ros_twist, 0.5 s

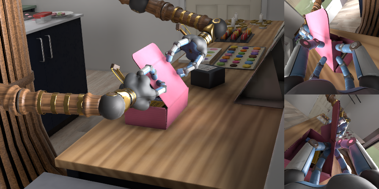R 683 -62 958, 9 99 -5, 99 -9 -7, 10, tips 0 -14 175, 18 1 171, 0 16 174, -13 -3 172. L 689 124 961, -44 -80 -42, -90 42 14, 51, tips 0 32 178, 45 0 179, 0 -39 179, -36 1 179. Base. Camera 1202 -1338 1411, -38 86 -34, 92 39 -5

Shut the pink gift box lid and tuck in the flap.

right_twist: {linear: {x: 0.000, y: -0.001, z: 0.000}, angular: {x: 0.00, y: 0.00, z: 0.00}}
right_gripper: {position: 0.000}
right_thumb: {thumb_x: 0.000, thumb_y: 0.000, thumb_z: 0.000}
right_index: {index_x: 0.000, index_y: 0.000, index_z: 0.000}
right_middle: {middle_x: 0.000, middle_y: 0.000, middle_z: 0.000}
right_ring: {ring_x: 0.002, ring_y: 0.000, ring_z: 0.000}
left_twist: {linear: {x: 0.030, y: -0.002, z: 0.046}, angular: {x: 0.23, y: -0.01, z: -0.30}}
left_gripper: {position: 0.042}
left_thumb: {thumb_x: 0.000, thumb_y: 0.000, thumb_z: 0.000}
left_index: {index_x: -0.023, index_y: 0.001, index_z: 0.000}
left_middle: {middle_x: -0.001, middle_y: 0.014, middle_z: 0.001}
left_ring: {ring_x: -0.001, ring_y: -0.001, ring_z: -0.002}
cmd_vel: {linear: {x: 0.000, y: 0.000}, angular: {z: 0.000}}
